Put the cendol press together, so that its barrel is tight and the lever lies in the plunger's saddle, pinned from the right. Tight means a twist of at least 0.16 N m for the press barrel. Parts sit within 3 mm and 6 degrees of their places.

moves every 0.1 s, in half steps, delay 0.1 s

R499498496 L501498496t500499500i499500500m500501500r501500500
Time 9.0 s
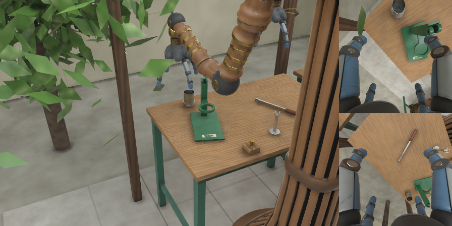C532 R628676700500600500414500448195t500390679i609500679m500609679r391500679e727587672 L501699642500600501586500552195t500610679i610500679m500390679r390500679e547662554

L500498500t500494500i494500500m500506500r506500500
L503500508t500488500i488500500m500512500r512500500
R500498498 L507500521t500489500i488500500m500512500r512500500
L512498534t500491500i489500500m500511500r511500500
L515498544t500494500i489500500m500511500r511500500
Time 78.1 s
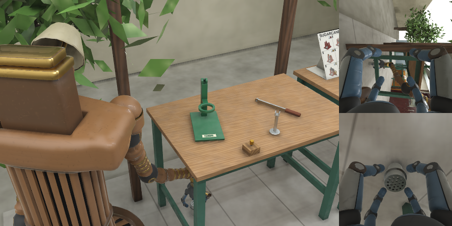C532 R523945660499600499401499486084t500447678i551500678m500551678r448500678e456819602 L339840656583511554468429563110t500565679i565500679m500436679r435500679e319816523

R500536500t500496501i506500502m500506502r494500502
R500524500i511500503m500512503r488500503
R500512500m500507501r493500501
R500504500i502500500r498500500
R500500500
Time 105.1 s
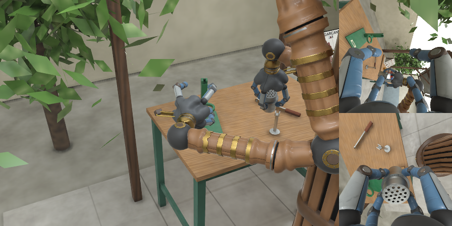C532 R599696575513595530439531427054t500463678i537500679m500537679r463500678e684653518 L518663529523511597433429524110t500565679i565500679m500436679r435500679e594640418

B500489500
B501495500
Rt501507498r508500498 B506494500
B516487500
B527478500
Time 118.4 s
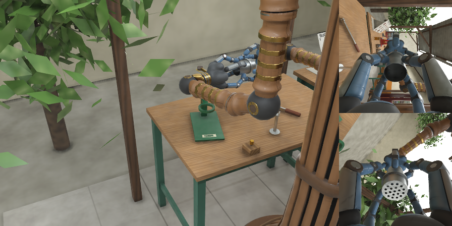C532 R582678624414500449500400500109t500436679i565500679m500564679r436500679e681655566 L572678619585500552463429560054t500536679i537500679m500463679r463500679e571655500

R545500526
R547500526
R547500526
R541498523
R536498521
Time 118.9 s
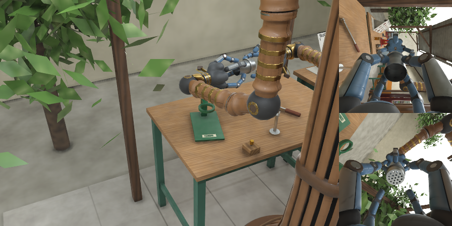C532 R594678632414500449500400500109t500436679i565500679m500564679r436500679e679655569 L572678619585501552463429561054t500536679i537500679m500463679r463500679e571655500

R525498513500498500500
R515498508
R508498503
Lm499512496r510501496
hold
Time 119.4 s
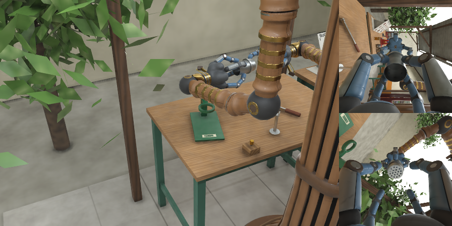C532 R601678636414500449500400500109t500436679i565500679m500564679r436500679e678655572 L572678619585501552463429561054t500536679i537500679m500463679r463500679e571655500

hold
hold
R501500496502500498500 L498500498499500504500
R503502494502500496500 L496500498499500506500
R507502493505500493500 L492502499497502512500
R509504493510498487500 L490504501496504518500
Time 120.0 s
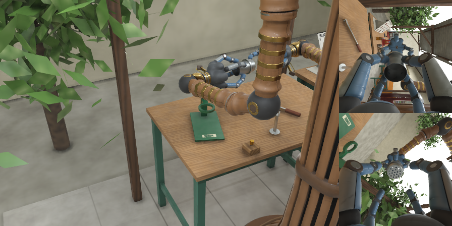C532 R601679635414502449498400499109t500436679i565500679m500564679r436500679e678655571 L571679619585504552466429561054t500536679i537500679m500463679r463500679e571655499

R509506491512498485500 L488504502493506521500
R511506489512498483500 L486506502493506523500
R511506489512498483500 L484506502493506523500
R511506489512498483500 L486506502493508523500
R511508489512498481500 L486508502493508525500
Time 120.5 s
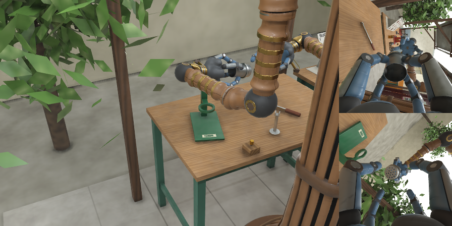C532 R604681633417521449483402488109t500435679i565500679m500564679r436500679e680655568 L567682620585526547485428567054t500536679i537500679m500463679r463500679e569655503

R511508489512500481500 L486508502493506525500
R511506489512498483500 L486506502491506525500
R511506489512498483500 L488506502491506525500
R509506489512498483500 L485506504493506525500
R510506487512498483500 L485504504493508525500
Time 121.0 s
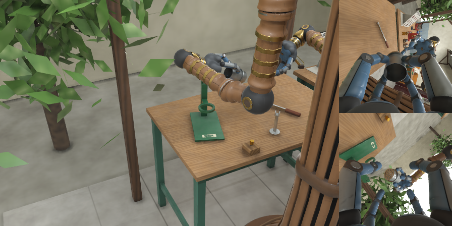C532 R607684631423541451467409476109t500435679i565500679m500564679r436500679e683655564 L563685621578549538507432573054t500536679i537500679m500463680r463500679e568655509

R509506489512498483500 L486506502493508525500
R511506489512498483500 L486506500493506525500
R511506489512498483500 L486506502493506525500
R509508489512498483500 L488506502491506525500
R509508489512498481500 L488506502491506525500
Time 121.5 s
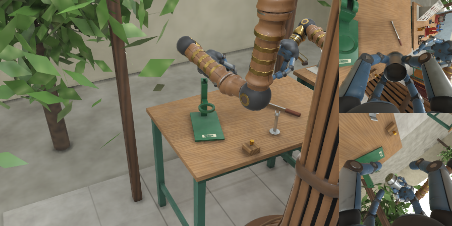C532 R610687629432558456453419466109t500435679i565500679m500564679r436500679e686655560 L558689622566569529527442577054t500536679i537500679m500463680r463500679e567655514

R510508487512498481500 L487508504493506525500
R510508487512500483500 L486508502493506525500
R509506489512500483500 L486506500493506525500
R509506489512498483500 L488506502493506525500
R509508489512498483500 L488508502493506525500
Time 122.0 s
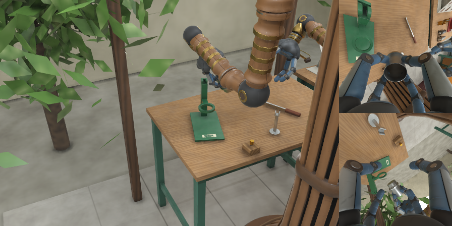C532 R613690626444574463441433456109t500435679i565500679m500564679r436500679e689654557 L553692623549585520544456578054t500536679i537500679m500463680r463500679e567654518

R509508489512498483500 L488508502493508525500
R509508489512498481500 L488508502491508525500
R509508489514498482500 L488508502491506525500
R510508487514498484500 L488508502493506525500
R510508487512498483500 L488508502493506525500t500492497i489500495m501513495r510499496
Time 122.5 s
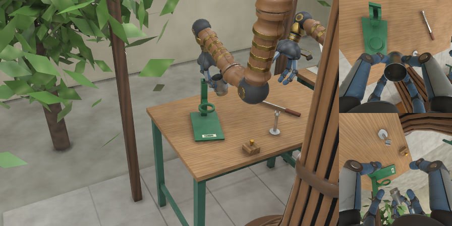C532 R616693624458586472431450448109t500435679i565500679m500564679r436500679e693653554 L549695624528596510558475578054t500536679i537500679m500463680r463500679e567654523

R510508487512498483500 L488508502493506525500
R510508487512498481500 L488508502493506525500
R509508489512498481500 L487510504493506523500
R507508489512498483500 L487516506496506520500
R509508489512498483500 L485524510496504516500
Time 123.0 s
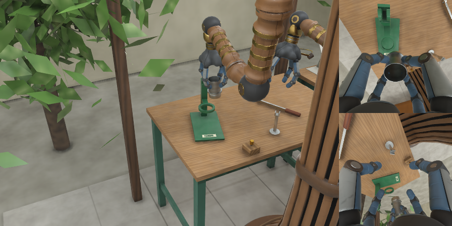C532 R619696622474595482425468442109t500435679i565500679m500564679r436500679e696652552 L544699625506600502566495575054t500536679i537500678m501463680r463500679e568653526

R510508487512500483500e516498504 L486532514
R508510487512500481500 L486536518499500504500
R509510489512498481500 L485540520
R509508489512498483500 L485540522
R507508489512498485500 L487536521
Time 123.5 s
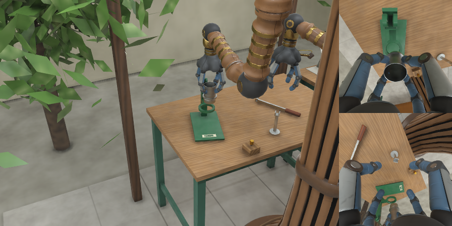C532 R622699620490599493422488438109t500435679i565500679m500564679r436500679e700652552 L540710631500600500567500574054t500536679i537500678m501463680r463500679e568652530

R505508489510498487500 L490530517
R505504491507500491500 L495520509
R503500492505500495500 L497508506
R502500496 L498502502
hold
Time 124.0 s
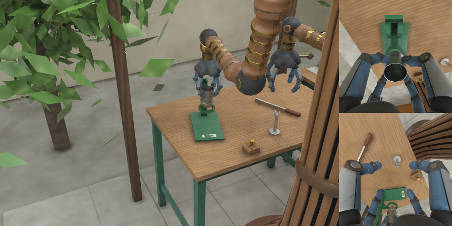C532 R624701618499600500422500437109t500435679i565500679m500564679r436500679e702651552 L538716635500600500567500574054t500536679i537500678m501463680r463500679e567651534

Lm499513495r510501496
hold
hold
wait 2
L501496496
hold
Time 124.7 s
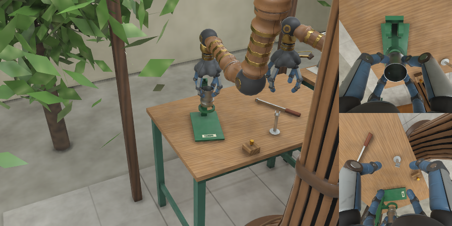C532 R624701618499600500422500437109t500435679i565500679m500564679r436500679e702651552 L537717635500600501567500574054t500536679i537500678m500463679r463500679e567651534

hold
hold
L498500500
L498504500
L498508500
L498508498
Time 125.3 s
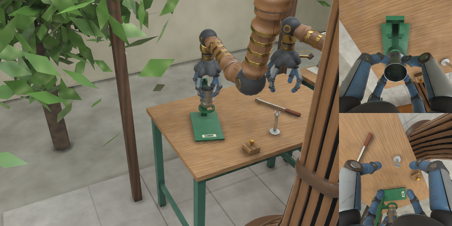C532 R624701618499600500422500437109t500435679i565500679m500564679r436500679e702651552 L537717635500600501567500574054t500536679i537500678m500463679r463500679e566651534

L498508498
L500508498
L502508498
L502506498
L501506496
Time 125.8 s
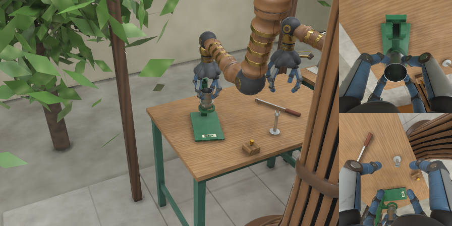C532 R624701618499600500422500437109t500435679i565500679m500564679r436500679e702651552 L537720635500600501567500574054t500536679i537500678m500463679r463500679e566651535

L501506496i490499496m501513495r511500495
L500506498
L500506498
L500506498
L500506498
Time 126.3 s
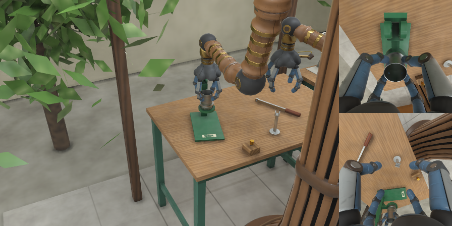C532 R624701618499600500422500437109t500435679i565500679m500564679r436500679e702651552 L537722635500600500567500574054t500536679i537500678m500463679r463500678e566651535

hold
L500502498
L500502498
L500502498
L500502498
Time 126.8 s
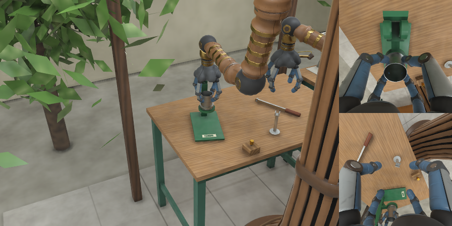C532 R624701618499600500422500437109t500435679i565500679m500564679r436500679e702651552 L537724635500600501567500574054t500536679i537500678m500463679r463500678e566651535

L500502498
L500502498
L500500498
L498502498
L498504500
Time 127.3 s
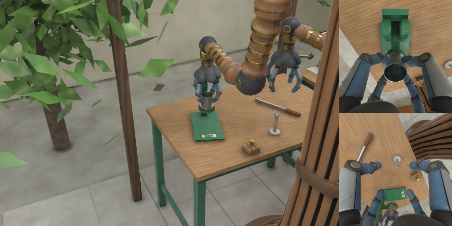C532 R624701618499600500422500437109t500435679i565500679m500564679r436500679e702651552 L537725635500600501567500574054t500536679i537499678m500463680r463500678e566651534

L500498498i491501497r511499496
L500498498
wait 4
Lt500494498i492500498m501511496r509500497
L498500500t500498499i497500499m500504499r503500499
Lt500501500i501500500m500499500r499500500
Lt500501500m500499500r499500500
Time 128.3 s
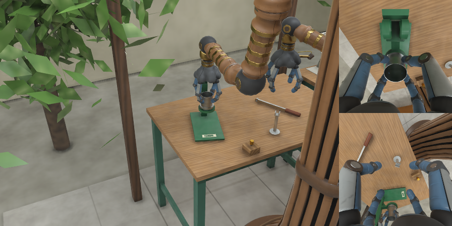C532 R624701618499600500422500437109t500435679i565500679m500564679r436500679e702651552 L537725635500600501567500574055t500537679i537499678m500462680r462500679e566651535

Lt500502500i502500500m501498500r499500500
Lt500502500i503500500m501498500r498500500
L500498498t500506500i506500500m501494500r495500500
Lt500507499i506500500m500494499r492500499
Lt500505500r494500500
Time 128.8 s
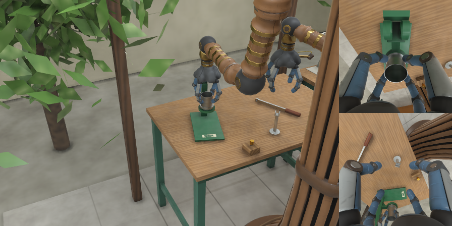C532 R624701618499600500422500437109t500435679i565500679m500564679r436500679e702651552 L537725635500600501567500574064t500542679i541499678m500458680r458500679e566651535

Lm500498499r498500500
hold
Li501501500r502500500
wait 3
L500498498500498500500
L500498498500494500500
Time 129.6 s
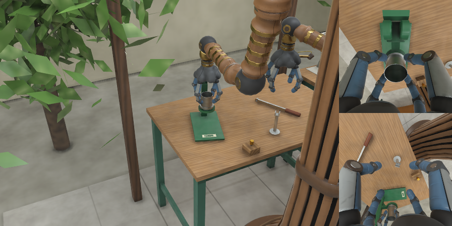C532 R624701618499600500422500437109t500435679i565500679m500564679r436500679e702651552 L537725635500600501567500575071t500545679i545500678m500455679r455500679e566651535

L500496498500488500500
L500496498500484500500
L500494498500480500500
L501494496500476500500
L501492496500474500500
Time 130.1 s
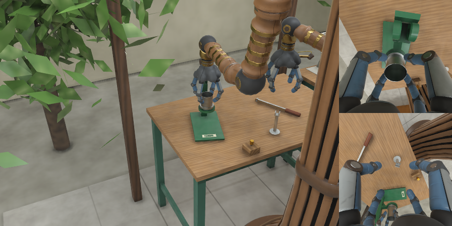C532 R624701618499600500422500437109t500435679i565500679m500564679r436500679e702651552 L537724635499600500555500584071t500545679i545500678m500455679r455500679e567651535

L501494496500474500500
L500494498500478500500
L502494498500480500500
L502496500500486500500
L500498498500492500500
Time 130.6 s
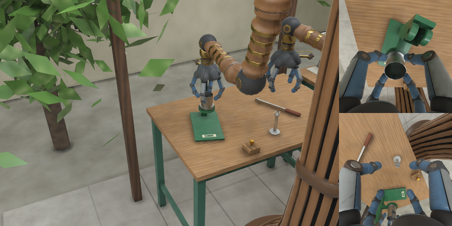C532 R624701618499600500422500437109t500435679i565500679m500564679r436500679e702651552 L537723635499600500536500593071t500545679i545500678m500454679r455500679e567651535

hold
L500498498
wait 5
L501500496
hold
hold
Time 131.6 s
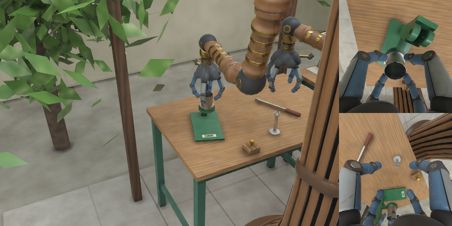C532 R624701618499600500422500437109t500435679i565500679m500564679r436500679e702651552 L537723635499600500533500594071t500545679i545500678m500454679r455500679e567651535

hold
L500496498t500494499i496500500m500505500r504500500
hold
L502496496t500494500i496500500r504500500
Lt500496500i496500500m500505500r504500500
Lt500496500i496500500m500505500r504500500
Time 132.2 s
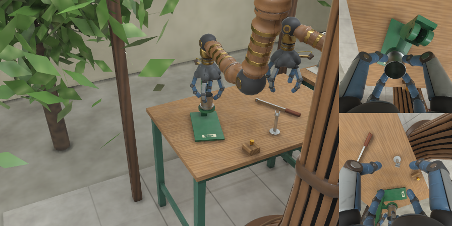C532 R624701618499600500422500437109t500435679i565500679m500564679r436500679e702651552 L537722635499600500533500594060t500539679i541500678m500459679r459500679e567651535

Lt500495500i496500500m500505500r504500500
Lt500501500i499500500m499500500r504500500
Lt500501500i501500500r504500500
Lt500498499i499500500m500502499r501500500
Lt500494498i494500498m500508498r505500498
Lt500491497i489500496m500512496r509500496
Lt500491497i488500496m500512496r510500496
Li489500496
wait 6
L500500498500504500500
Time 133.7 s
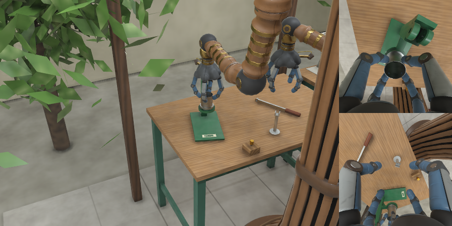C532 R624701618499600500422500437109t500435679i565500679m500564679r436500679e702651552 L537723635500600500533500594054t500536679i538500678m500462679r464500678e567651535

L500500498500512500500
L500500498500528500500
L500502498500546500500
L501502496502558500500
L499500496502562500500
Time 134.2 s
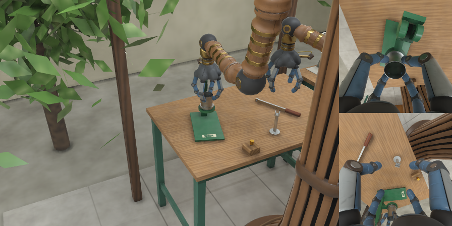C532 R624701618499600500422500437109t500435679i565500679m500564679r436500679e702651552 L537723635499600500552500585054t500536679i538500678m499462679r464500678e567651535

L499500496500562500500
L500502498500560500500
L500502498500560500500
L499500496500560500500
L499500496500560500500
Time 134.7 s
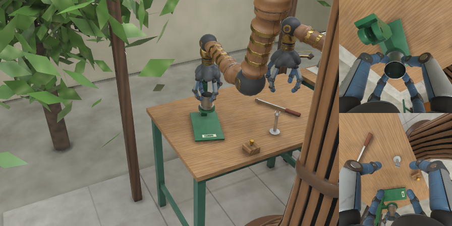C532 R624701618499600500422500437109t500435679i565500679m500564679r436500679e702651552 L537723634500600501591500541054t500536679i538500678m499462679r464500678e566651534

L498500498500560500500
L498500498500560500500
L499500496500560500500
L499500496500560500500
L498502498500562500500
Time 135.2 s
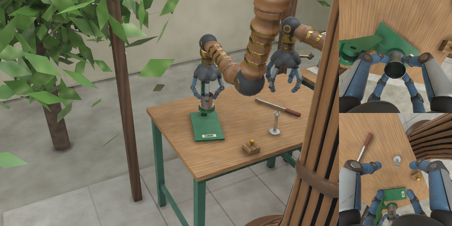C532 R624701618499600500422500437109t500435679i565500679m500564679r436500679e702651552 L537723634500600501598500483054t500536679i538500678m500462679r464500678e565651534

L498500498500562500500
L498500498500560500500
L498500498500560500500
L498500498500560500500
L498502498500560500500
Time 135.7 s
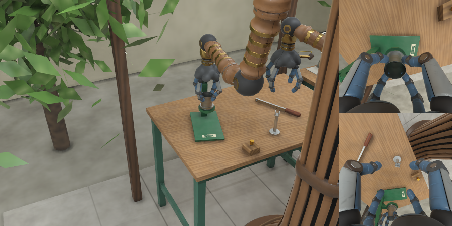C532 R624701618499600500422500437109t500435679i565500679m500564679r436500679e702651552 L537723634500600500571500430054t500536679i538500678m500463679r464500678e564651533

L498500498500560500500
L498500498500560500500
L498500498500560500500i490500497m499512496r508499497
L498500498500560500500
L498500498500560500500
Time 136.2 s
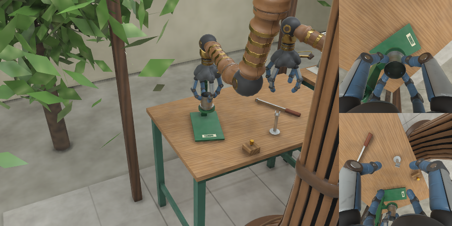C532 R624701618499600500422500437109t500435679i565500679m500564679r436500679e702651552 L537723634501600500520500402054t500536679i538500678m500462679r464500678e563651533

L498500498500560500500
L498500498500560500500
L498500498500560500500
L498502498500560500500
L498500498500560500500
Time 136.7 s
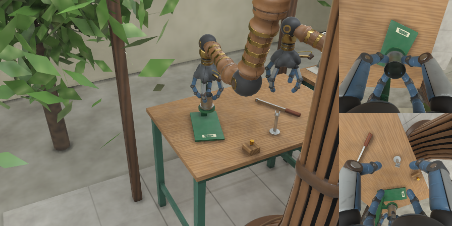C532 R624701618499600500422500437109t500435679i565500679m500564679r436500679e702651552 L536723634501600499462500408054t500536679i538500679m499462679r464499678e562651533

L500500498500560500500
L500500498500560500500
L500500498500562500500
L500502498500562500500
L500500498500560500500
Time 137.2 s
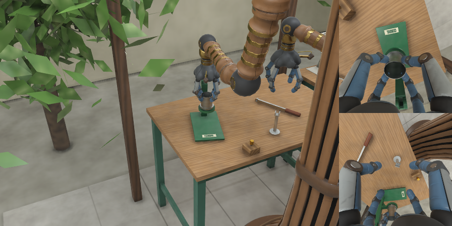C532 R624701618499600500422500437109t500435679i565500679m500564679r436500679e702651552 L536723634501600499416500445054t500536679i538500679m499462679r464499678e561651533

L500500498500560500500
L500500498502560500500
L500500498502560500500
L500502498500560502500
L500500498500560502500i491502496m501513495
